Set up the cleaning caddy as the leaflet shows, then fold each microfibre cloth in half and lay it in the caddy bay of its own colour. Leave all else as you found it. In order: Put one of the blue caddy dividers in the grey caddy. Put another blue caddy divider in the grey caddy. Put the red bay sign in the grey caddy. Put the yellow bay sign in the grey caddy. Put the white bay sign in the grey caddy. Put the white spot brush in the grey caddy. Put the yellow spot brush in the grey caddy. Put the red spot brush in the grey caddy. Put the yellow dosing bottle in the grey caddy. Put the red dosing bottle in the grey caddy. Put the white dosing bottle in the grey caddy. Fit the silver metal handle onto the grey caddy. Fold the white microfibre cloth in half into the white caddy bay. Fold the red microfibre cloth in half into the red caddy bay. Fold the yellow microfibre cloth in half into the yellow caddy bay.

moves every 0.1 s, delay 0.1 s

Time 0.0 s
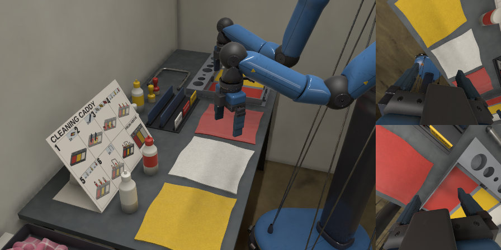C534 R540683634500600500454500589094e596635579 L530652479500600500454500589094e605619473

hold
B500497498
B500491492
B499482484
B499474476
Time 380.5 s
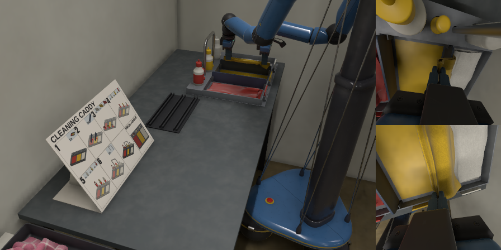C534 R602697696508597522531477592005e670639650 L555696711507597521531478592007e581631625

R495510486 L494510487
R495510487 L495510487499500501500
R495510487 L495511487
R495510487499500500500 L495511487
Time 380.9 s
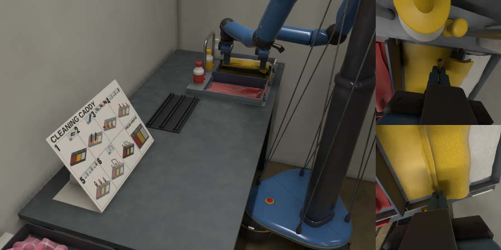C534 R599701690508597521532478592005e669639649 L553701706507598520531479593007e581633621

R495510486 L495511487
R495510487 L494510488
R494511488 L494510488
R494512489499500501500 L494511488
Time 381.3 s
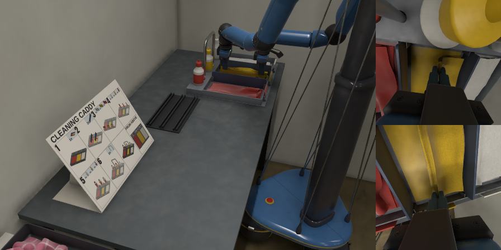C534 R597707683508598520532478592005e667638648 L550707699507598520531479593007e581635617

R495512489 L495512489
R496510490 L496511490
R497509492 L496509492
R497507494 L497507494
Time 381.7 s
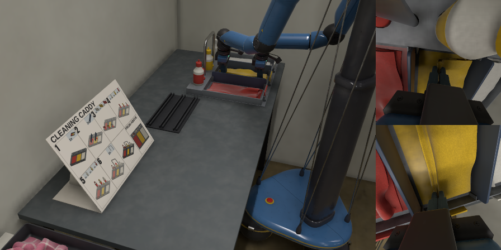C534 R594712679507598520532479592005e666638647 L548712695507598520531479593007e581635615

R498504496 L499504496
R499502498 L499502498
hold
hold
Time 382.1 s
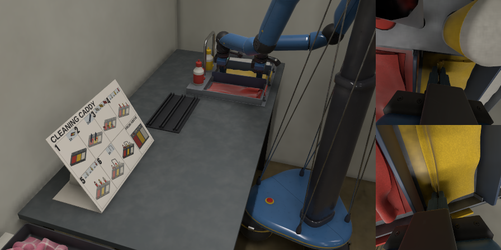C534 R594714678507598520532479592005e665638647 L547713693507598520531479593007e581636614

hold
R500500499499500500500 L500499500498500501500
R500500499498500501500 L500499499497500501500
R500499498496500501500 L500499498497500501500
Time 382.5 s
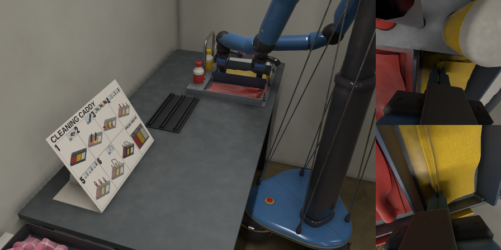C534 R594713677507598519532480593005e665638647 L547713693506598518531481593007e581635615

R500499497495500501500 L500499497496500502500
R499499497495500502500 L499498498495500502500
R499500497496500502500 L499498498496500501500
R499500498497500501500 L499499499497500501500
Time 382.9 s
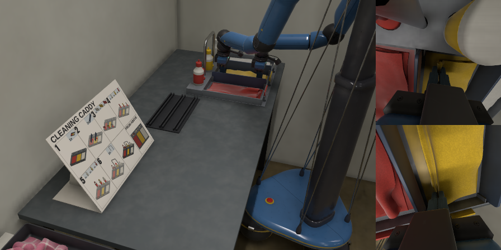C534 R593713676505599513532487594005e666638648 L547713692504599512532487594007e581635616

L500500499498500501500
R500500500499500500500
L500500499499500500500
hold
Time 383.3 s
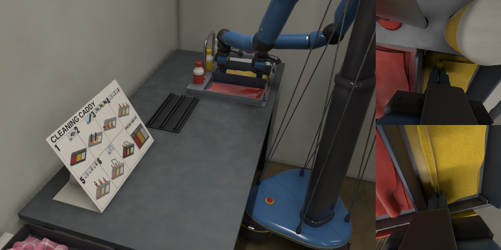C534 R593713676504599510532489594005e666638648 L547713692503599510531489594007e580635617

hold
R500499500500500501522 L500499500500500500520
hold
hold
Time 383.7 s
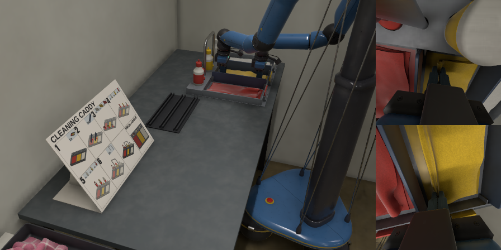C534 R593713676503599510532489594006e666638648 L547713692503599510531490594007e580634618

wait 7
L500500500
hold
hold
R500498499 L500497499
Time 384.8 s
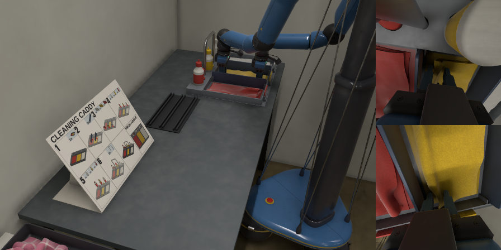C534 R593713676503599510532489594027e666638648 L546713692503599510531490594027e580634618

R500496499 L500495499
R500493499 L500493499
R500490499 L500490499
R500489499 L500489498
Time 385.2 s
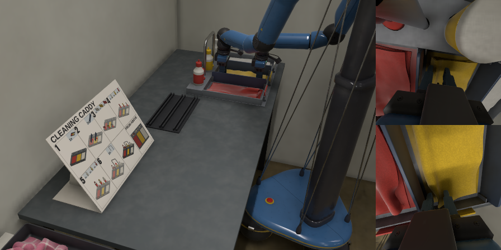C534 R593711676503599510532489594027e667638648 L546711692503599510531490594027e581635617

R499490499 L500489498
R499490499 L500490499
R499491500 L500492499
R500494500 L500494499
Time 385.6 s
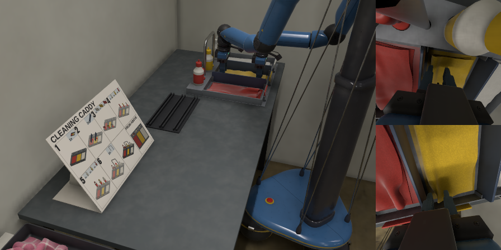C534 R593706675503599510532489594027e667638647 L546706691503599510531490594027e581635615

R500496499 L500496500
L500498500
R501499500
hold
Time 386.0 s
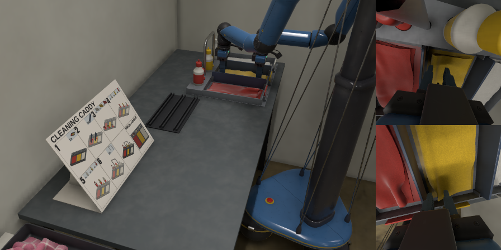C534 R593705675503599510532489594027e667638647 L546704691503599510531490594027e581635615

hold
R500496499 L500496500
R500491499 L499491499
R500485499 L500486498
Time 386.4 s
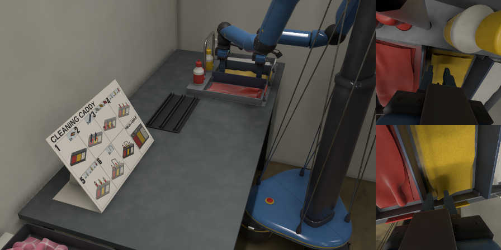C534 R593703675503599510532489594027e668638647 L546703691503599510531490594027e581635615

R500482498 L500483498
R499483498 L500483499
R499485498 L500484499
R499488499 L500488499
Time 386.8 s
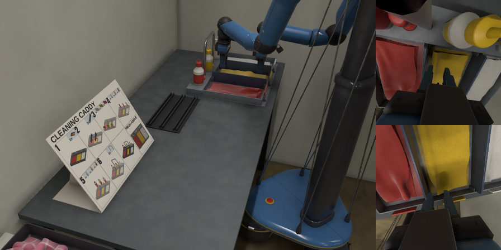C534 R593695674503599510532489594027e668638647 L546695690503599510531490594027e582636614

R499493500 L499493499
R500497500
L500499500
hold
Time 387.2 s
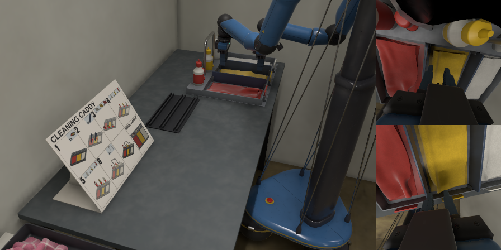C534 R593694674503599510532489594027e668638647 L546693690503599510531490594027e582636614

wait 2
R501493501500500500540 L501493499500500500540
R503485504500500500540 L503486497500500500540
R506479507500500500540 L506480494500500500540
R509475509500501500540 L509476491500501500540
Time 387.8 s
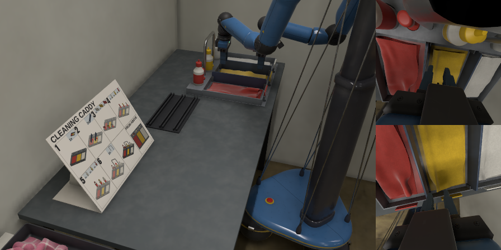C534 R593689675503599510532489594029e668638647 L547689689503599510531490594028e583636612

R513475514501503502540 L513476487501502502540
R517479520501504504540 L516478484501504504540
R519482523502505505528 L519482481501505506530
R519484524503506506500 L519485480502505507500
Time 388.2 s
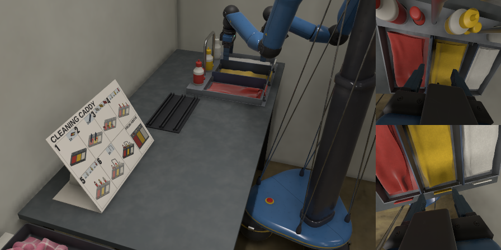C534 R599680681500599511536490593067e672639648 L552680684500599511535490593067e586638607

R520486524502506506500 L520485479502506506500
R519487523502505506500 L520485479502506506500
R517489521503505506500 L517488482502505506500
R515491518502505505500 L514490485501505505500
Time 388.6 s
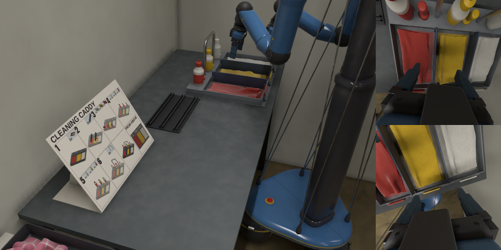C534 R608673693491598515546491588094e680641646 L562672674490598515545491589094e594641593

R511493513501503503500 L511492489501503503500
R507495509501502502500 L507495493501502502500
R503498504 L503498497
R501499501
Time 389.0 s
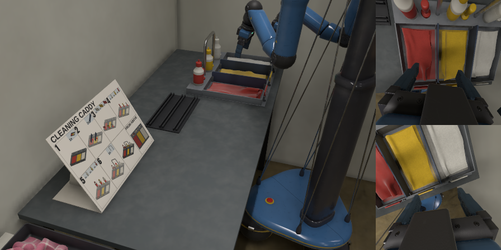C534 R613670698487598517550492586094e682641646 L566669669486597518549491587094e596641588

hold
R500500500
hold
B496497500
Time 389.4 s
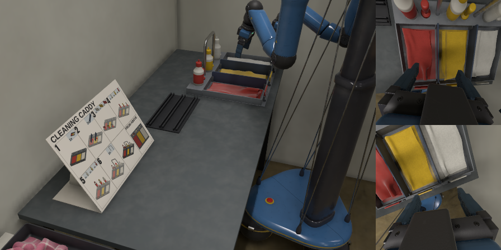C534 R613670698487598517550492586094e682641646 L566669669486597518549491587094e596641588

B490491500
B483485500
B477480499
L505498498 B471476499
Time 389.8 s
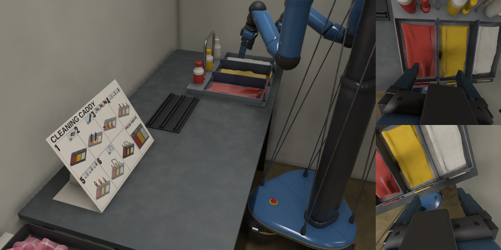C534 R621670696487598517550492586094e691641643 L574670667487598517549491587094e604641585

B466472500
B463469500
B463468500
B463468499
